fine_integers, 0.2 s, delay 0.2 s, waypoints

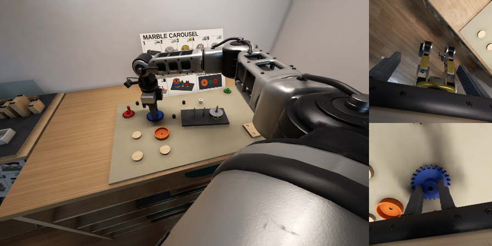R 503 -288 831, 0 -1 -100, 70 -71 0, 28. L 317 128 1114, 0 0 -100, 0 -100 0, 110. Base. Head -46 46. Camera 96 -58 1228, 49 -50 -72, -72 -70 0
50339,-28819,83125,29037,11844,-111,2772,31664,12847,111395,31413,-8,1,11000,0,0,0,-7975,7978

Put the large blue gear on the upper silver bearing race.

49395,-29724,87548,29035,11853,-92,0,31642,12851,111399,31409,-12,7,11000,0,2,4,-7971,7979
